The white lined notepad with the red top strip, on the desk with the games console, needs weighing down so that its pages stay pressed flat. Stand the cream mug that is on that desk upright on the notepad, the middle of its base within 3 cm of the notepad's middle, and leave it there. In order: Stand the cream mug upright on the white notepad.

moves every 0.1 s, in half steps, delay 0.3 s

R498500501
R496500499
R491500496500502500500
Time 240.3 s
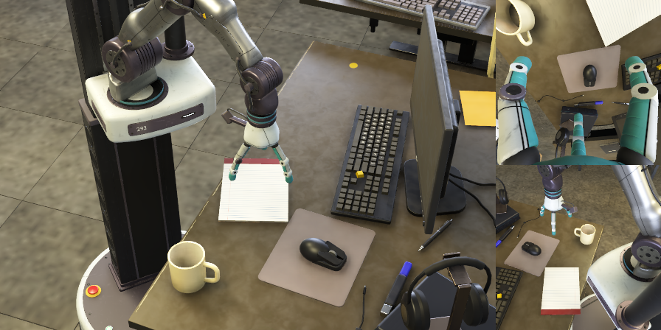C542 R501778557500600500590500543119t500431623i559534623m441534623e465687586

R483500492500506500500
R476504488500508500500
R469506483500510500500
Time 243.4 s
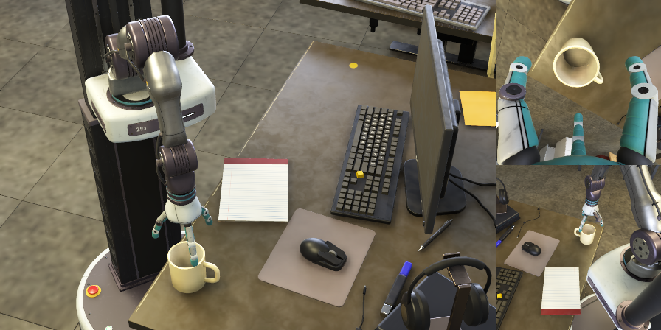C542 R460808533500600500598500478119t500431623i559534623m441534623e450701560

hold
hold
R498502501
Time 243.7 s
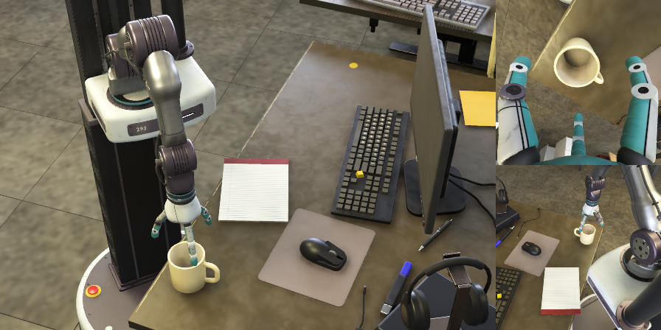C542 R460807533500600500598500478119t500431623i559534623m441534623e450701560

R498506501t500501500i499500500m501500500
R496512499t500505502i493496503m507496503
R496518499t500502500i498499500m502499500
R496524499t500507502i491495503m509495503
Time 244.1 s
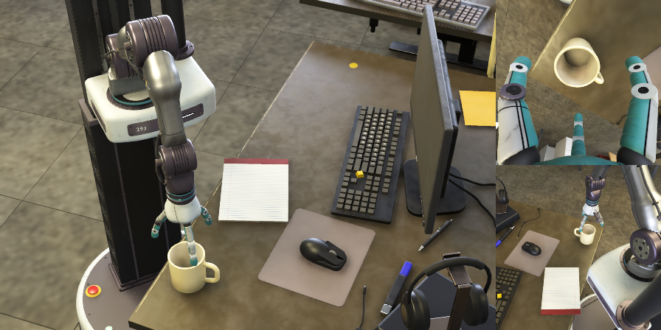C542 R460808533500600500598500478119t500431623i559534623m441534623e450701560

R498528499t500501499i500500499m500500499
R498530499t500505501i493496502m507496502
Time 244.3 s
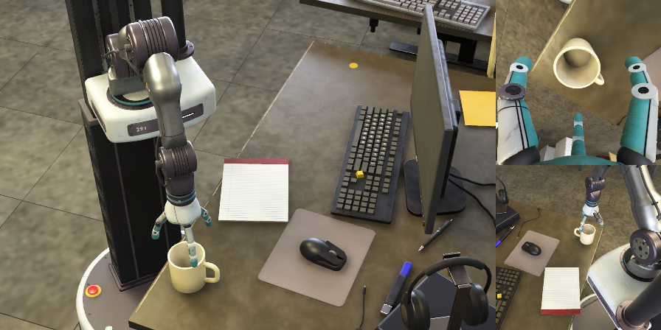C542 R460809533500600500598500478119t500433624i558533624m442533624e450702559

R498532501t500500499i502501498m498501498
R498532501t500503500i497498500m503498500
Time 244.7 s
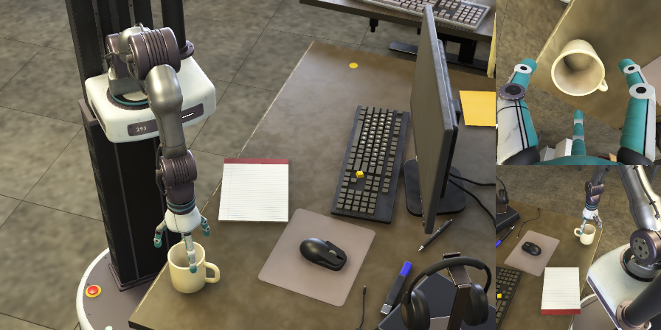C542 R460814532500600500598500478110t500437624i553531625m447531625e451707557

R496528501t500509501i491495501m509495501
R498524501t500495498i507504497m493504497
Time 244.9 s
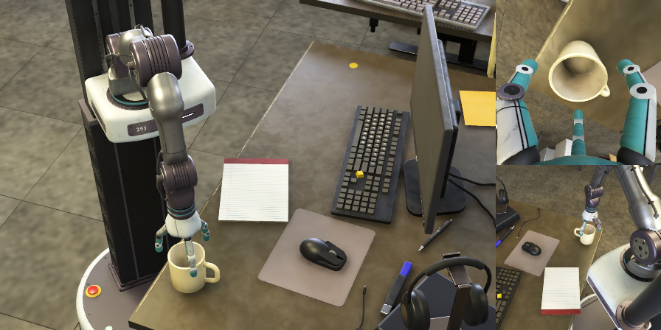C542 R460818532500600500598500478107t500439624i552530625m448530625e451709555

R499520502t500496499i506504498m494504498
R497514503t500494498
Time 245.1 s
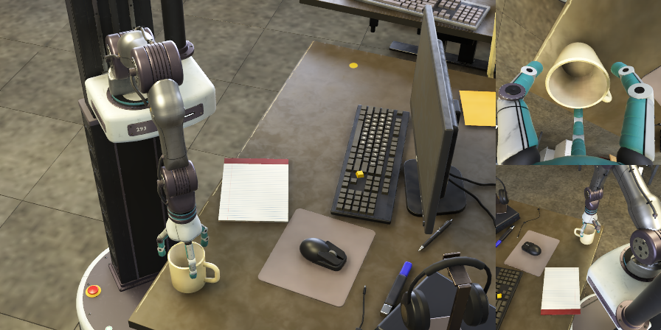C542 R460822533500600500598500478092t500445625i545526626m455526626e452712554

R496510501
Ri501501499m499501499
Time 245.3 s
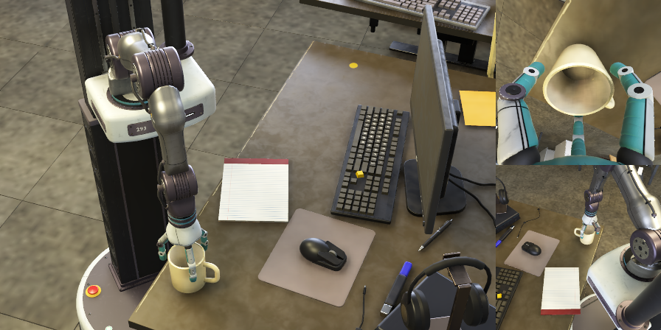C542 R460825532500600500598500478091t500446625i545526626m455526626e452714553

hold
Rt500507500i497498499m503498499
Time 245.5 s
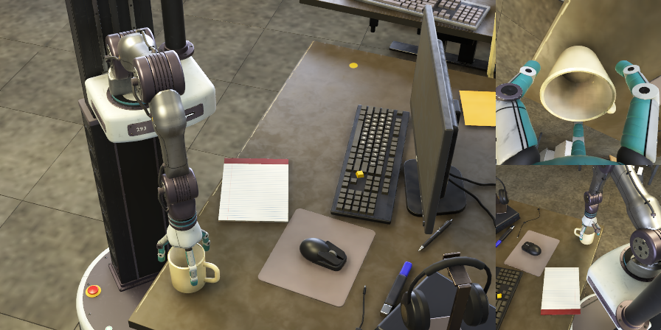C542 R459826533500600500598500478104t500441624i551529624m449529624e452716552

Rt500506500i496498500m504498500
Ri496498500m504498500
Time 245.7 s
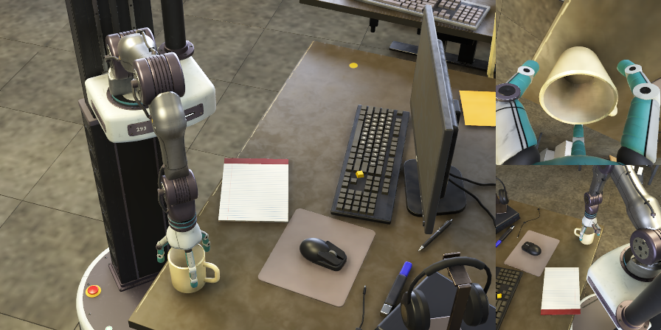C542 R459827533500600500598500478106t500440623i552530624m448530624e452716552

Ri495497500m504497500
Rt500501500m504498500
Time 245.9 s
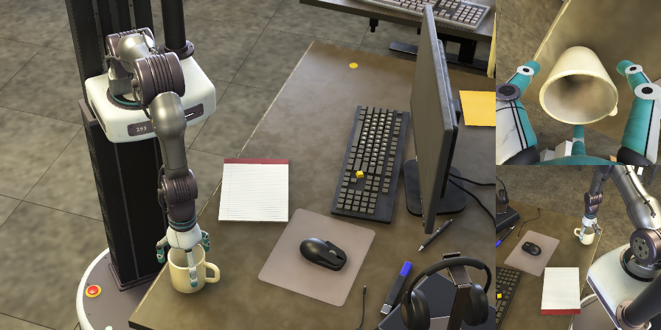C542 R459827533500600500598500478101t500444623i550529623m450529623e452716552

Rt500501500i496497500m504497500
Rt500502500i495497500m504497500
Rt500503500m504497500
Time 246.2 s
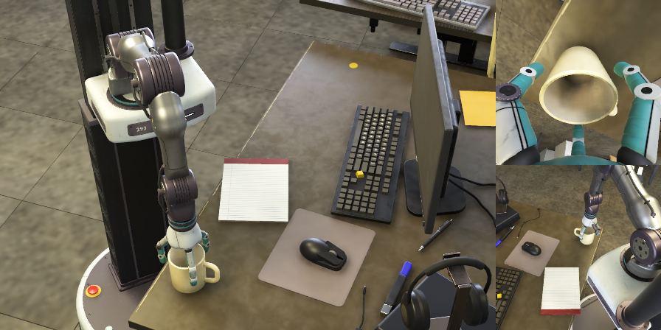C542 R459827533500600500598500478096t500446623i548528623m452528623e452716552

Rt500504500i495497500m504497500
Rt500504500i495497500m504497500
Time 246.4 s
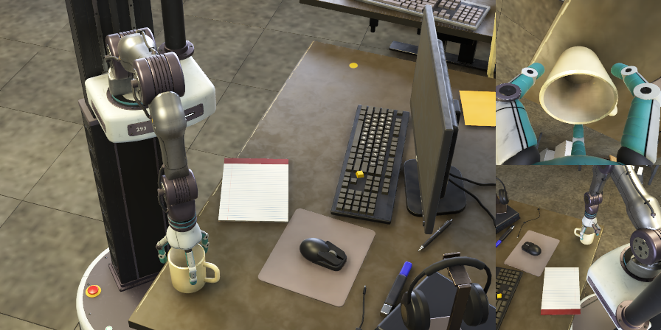C542 R459827533500600500598500478091t500447623i545526623m455526623e452716552

Rt500504500m505497500
Rt500503500i500500501m504497500
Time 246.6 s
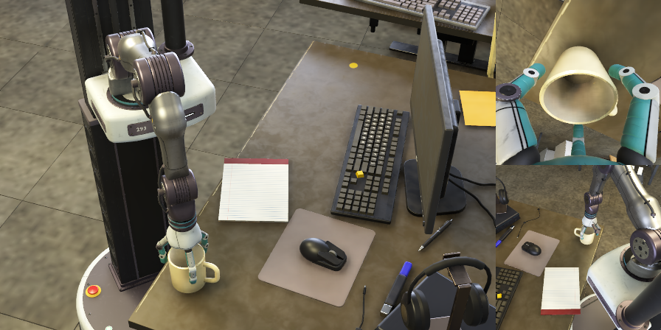C542 R459827533500600500598500478085t500448623i542524623m458524623e452716552

Rt500503500i501500500m501500500
Rt500504500
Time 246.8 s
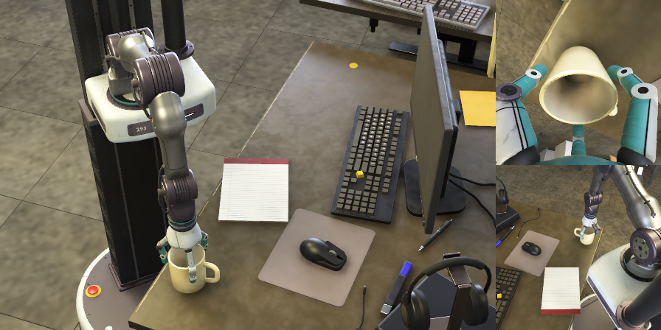C542 R459827533500600500598500478080t500451623i540523623m460523623e452716552

hold
Rt500499500i499499500m502499500
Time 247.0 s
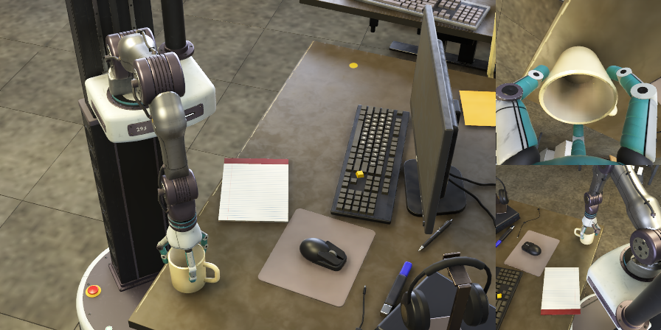C542 R459827533500600500598500478078t500453623i540523623m461522623e452716552

Rt500508500i487492499m514492499
Rt500518497i475486495m525485494
Rt500525495i469482491m532482490
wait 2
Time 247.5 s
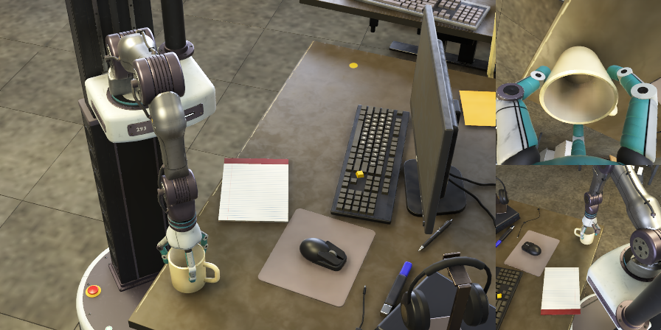C542 R459827532500600500598500478076t500455623i539523623m462522623e452716552

hold
R498494501
R498490501
R500484500
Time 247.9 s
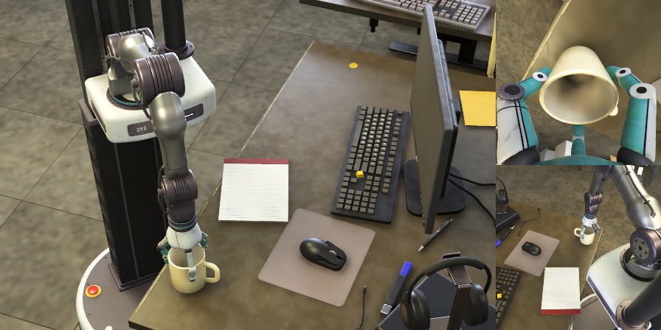C542 R459827532500600500598500478073t500457623i538522623m463521623e452716552

R500478500
R498472501
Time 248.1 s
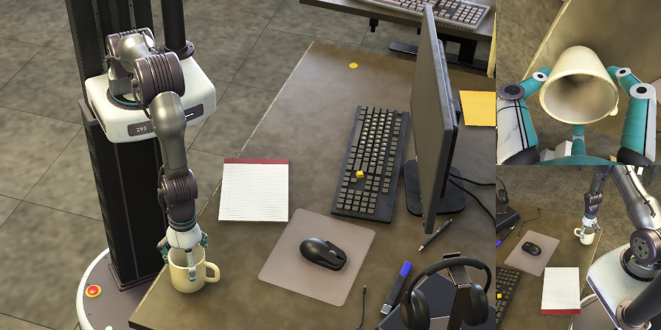C542 R459827532500600500598500478073t500457623i538522623m463521623e452716552

R496468501
R496470501
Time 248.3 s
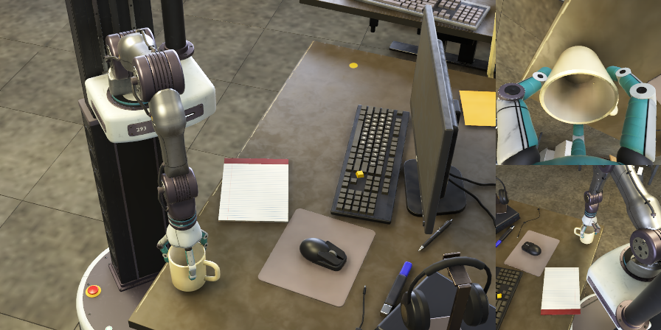C542 R460825532500600500598500478073t500457623i538522623m463521623e452715552

R498474501
R498480501
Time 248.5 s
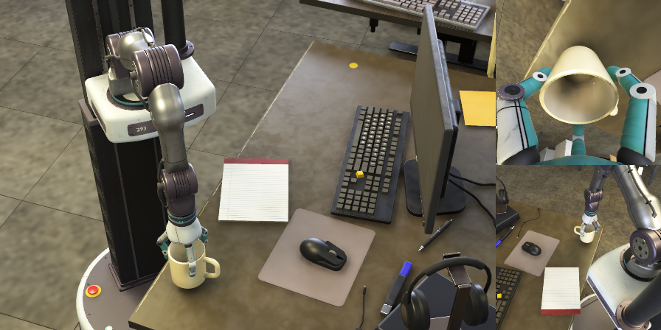C542 R460822532500600500598500478073t500457623i538522623m463521623e452713553

R498486501
hold
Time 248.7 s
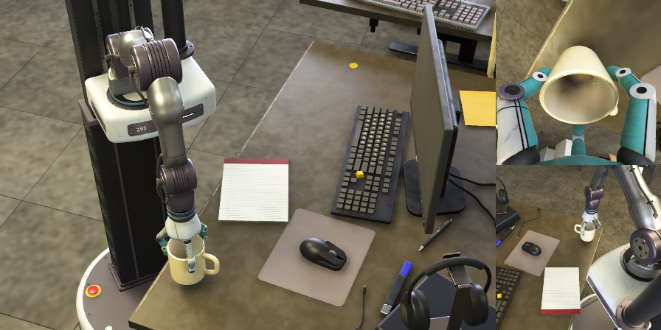C542 R459819532500600500598500478073t500457623i538522623m463521623e451710554

R499496502
hold
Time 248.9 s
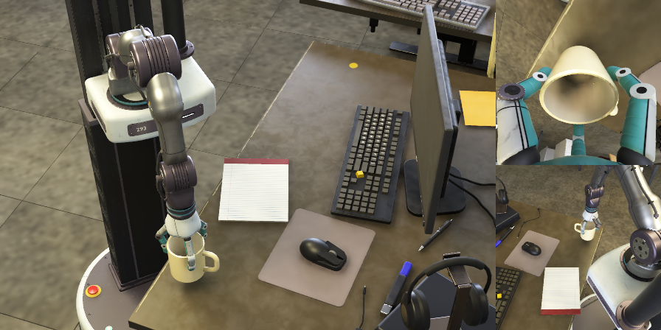C542 R459817532500600500598500478073t500457623i538522623m463521623e451709555

R498496501
hold
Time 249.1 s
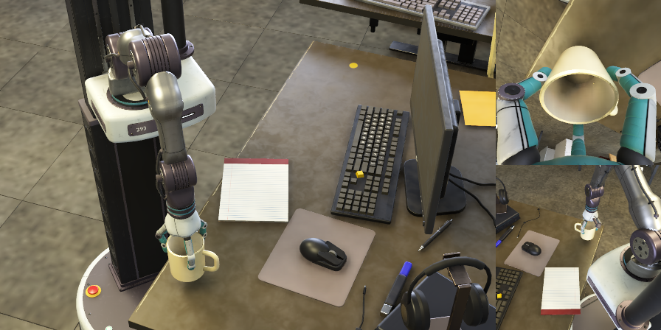C542 R459817532500600500598500478073t500457623i538522623m463521623e451708556

R499496504
R504494507
R509490510
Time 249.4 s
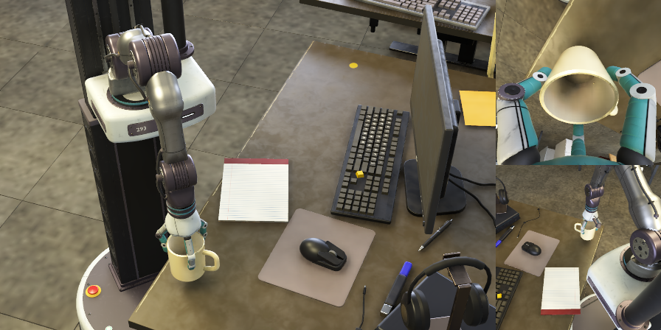C542 R460817532500600500598500478073t500457623i538522623m463521623e451708556

R512488515
R517488525
